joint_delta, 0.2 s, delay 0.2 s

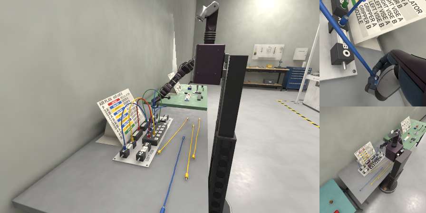R joints 61 59 -112 88 13 -2 50, 468 -248 67, 16 -2 -99, 70 71 10, 0, tips 15 30 89, 16 44 91, 5 38 53, -9 36 47, -18 35 43. Torso joints 863. Base. Camera 27 1043 541, 27 -91 -31, -95 -30 2

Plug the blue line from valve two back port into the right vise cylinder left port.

R370588662639528463573500t503522485i505481484m500500500r500500500l500500500 B500500500
